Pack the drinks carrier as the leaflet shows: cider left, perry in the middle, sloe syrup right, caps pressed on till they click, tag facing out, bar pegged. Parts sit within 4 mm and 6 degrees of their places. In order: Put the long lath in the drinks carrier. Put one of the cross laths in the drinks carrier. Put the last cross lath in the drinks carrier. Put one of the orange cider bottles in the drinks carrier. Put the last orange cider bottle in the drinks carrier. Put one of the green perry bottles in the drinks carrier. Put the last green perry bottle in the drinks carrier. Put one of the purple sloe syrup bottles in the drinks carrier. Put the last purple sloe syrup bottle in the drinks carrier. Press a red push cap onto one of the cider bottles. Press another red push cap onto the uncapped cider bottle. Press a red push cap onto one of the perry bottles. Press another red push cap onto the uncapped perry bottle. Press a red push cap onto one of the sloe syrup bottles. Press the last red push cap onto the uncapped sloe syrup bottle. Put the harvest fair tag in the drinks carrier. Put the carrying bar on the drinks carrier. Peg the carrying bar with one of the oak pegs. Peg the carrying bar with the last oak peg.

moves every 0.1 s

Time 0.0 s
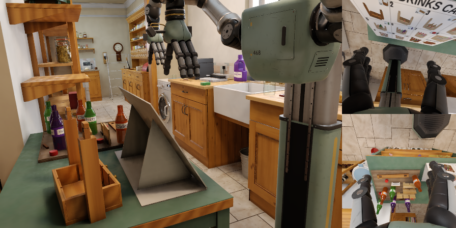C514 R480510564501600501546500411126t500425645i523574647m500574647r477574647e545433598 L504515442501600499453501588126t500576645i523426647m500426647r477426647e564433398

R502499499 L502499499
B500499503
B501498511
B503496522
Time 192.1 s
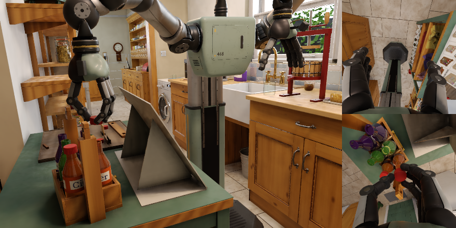C514 R451536394500600501600500503024t500482644i523512647m500523649r477511647e475453471 L592515468501600501407501463126t500576645i523426647m500426647r477426647e642433524

R499513499499501500500
hold
R501501502
hold
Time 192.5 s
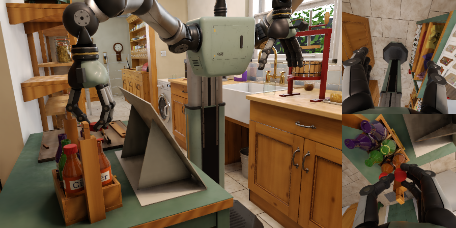C514 R450540394500600500600500502024t500482644i523512647m500523649r477511647e474456470 L592515468501600501407501463126t500576645i523426647m500426647r477426647e642433524

hold
hold
hold
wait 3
R501498503
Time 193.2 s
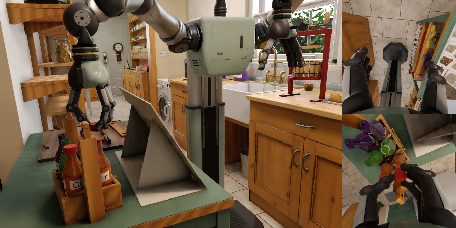C514 R450540394500600500600500502024t500482644i523512647m500523649r477511647e474456470 L592515468501600501407501463126t500576645i523426647m500426647r477426647e642433524

hold
hold
hold
R498507502500500494500
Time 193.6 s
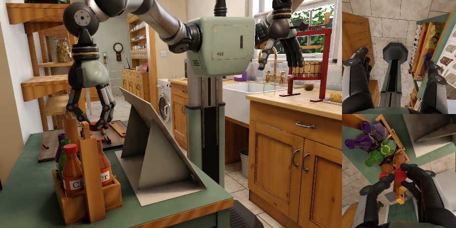C514 R450540394501600500600499503024t500482644i523512647m500523649r477511647e474456470 L592515468501600501407501463126t500576645i523426647m500426647r477426647e642433524

R496515501501500489500
R496517502501500492500e497520495
R499515502500500497500e495508500
R501512503e496504501
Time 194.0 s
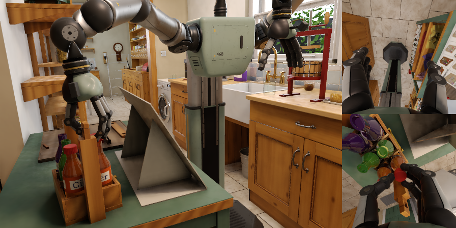C514 R449548394511599502599489502024t500482644i523512647m500523649r477511647e472462469 L592515468501600501407501463126t500576645i523426647m500426647r477426647e641433524

R502510503
R501509503
R501509502
R500506502
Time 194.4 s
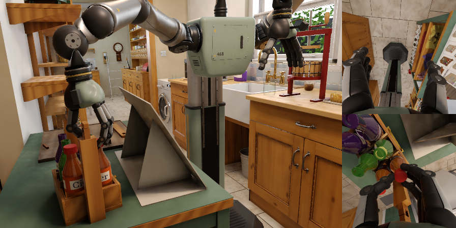C514 R449551394511599501599489502023t500483643i523512647m500524649r477511647e471463470 L592515468501600501407501463126t500576645i523426647m500426647r477426647e642433524

R500502503
R500498503
R500493502500500500500
R501489502
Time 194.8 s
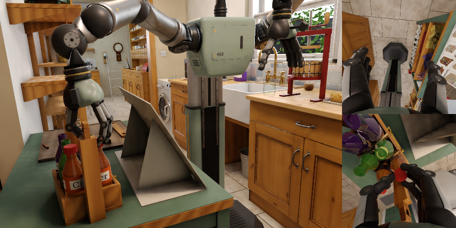C514 R449550394511599501599489502024t500482643i523512647m500524650r477511647e471463470 L592515468501600501407501463126t500576645i523426647m500426647r477426647e641433524

R502488502
R502490503
hold
hold
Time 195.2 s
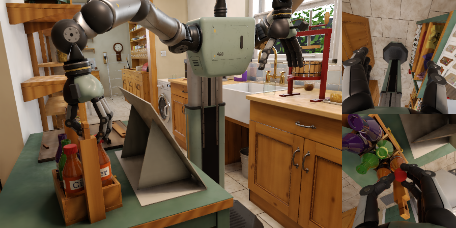C514 R449548394511599501599489502024t500482643i523512647m500524650r477511647e471461470 L592515468501600501407501463126t500576645i523426647m500426647r477426647e642433524

hold
R501496502
hold
hold
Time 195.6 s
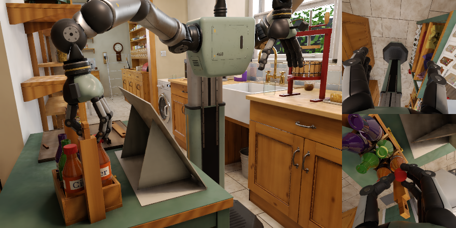C514 R449548394511599501599489502024t500482643i523512647m500524650r477511647e471461470 L592515468501600501407501463126t500576645i523426647m500426647r477426647e642433524

hold
hold
hold
R501503502t500498501m500492498
R501507502t500501500m500499500
